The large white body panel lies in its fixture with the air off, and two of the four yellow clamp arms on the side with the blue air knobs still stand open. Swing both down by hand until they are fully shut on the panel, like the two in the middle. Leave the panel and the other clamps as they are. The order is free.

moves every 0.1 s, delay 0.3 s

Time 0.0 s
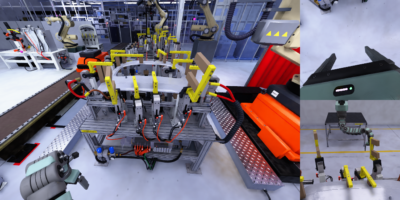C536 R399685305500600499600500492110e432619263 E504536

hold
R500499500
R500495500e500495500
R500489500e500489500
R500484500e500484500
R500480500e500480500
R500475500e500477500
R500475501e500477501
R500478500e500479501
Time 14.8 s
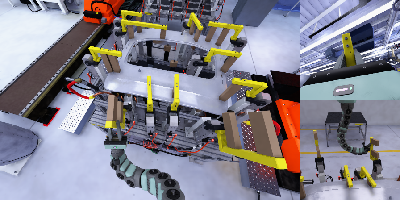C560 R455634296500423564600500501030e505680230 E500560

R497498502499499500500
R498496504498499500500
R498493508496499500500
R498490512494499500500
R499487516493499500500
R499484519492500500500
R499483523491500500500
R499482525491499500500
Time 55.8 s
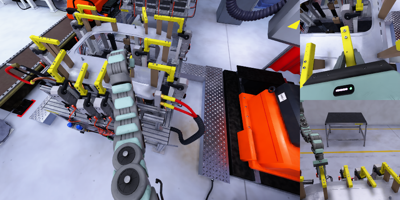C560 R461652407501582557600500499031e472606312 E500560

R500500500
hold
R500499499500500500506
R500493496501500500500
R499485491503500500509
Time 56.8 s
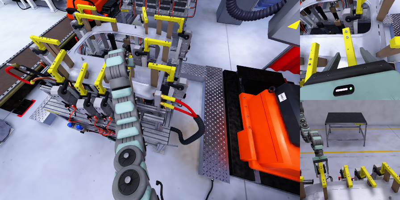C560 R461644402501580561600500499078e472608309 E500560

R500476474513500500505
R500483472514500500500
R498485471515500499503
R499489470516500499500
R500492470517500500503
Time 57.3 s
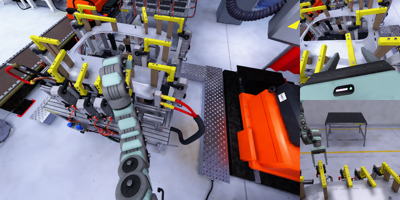C560 R461629387500564577600500499083e474620294 E500560

R503495469518501500500
R502496468518500500503
R499497467518500499500
R498497465518500499503e517535455
R498500464517500500500
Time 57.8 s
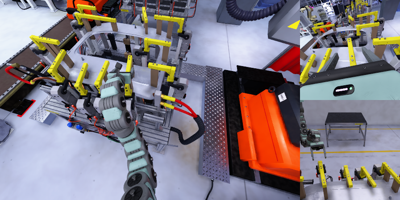C560 R462624371501539592600500499092e479638273 E500560

R499500463516500500503
R499499462515500500500
R500500460515500499503
R500500459514499499500
R500500459513500500503
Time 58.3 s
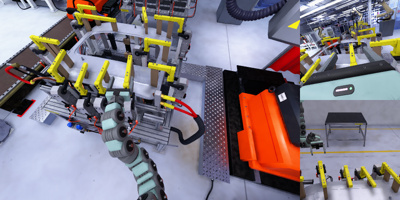C560 R461623352501511599600500499098e487654250 E500560

R500499460513500500500
R500501461512500500503
R499501464511499500500
R499500467510500500503
R499500473508500499500
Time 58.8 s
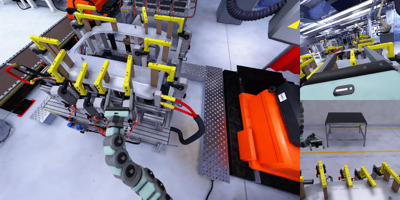C560 R461623334501491600600500499107e493662232 E500560

R499500479506500500500
R499500489
R500501496501500500500
hold
hold
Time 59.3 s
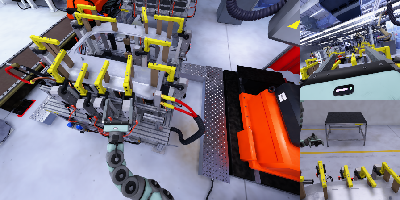C560 R461624319501478597600500499110e500667220 E500560

hold
hold
hold
hold
hold
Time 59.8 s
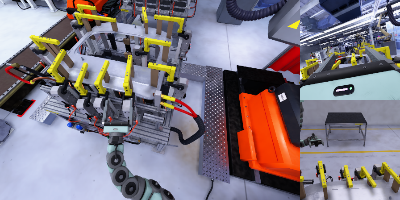C560 R461624319501477597600500499110e501667220 E500560

hold
hold
hold
hold
hold
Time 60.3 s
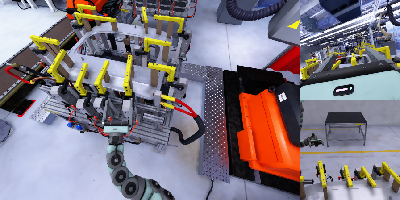C560 R461624319501477597600500499110e501667220 E500560

done
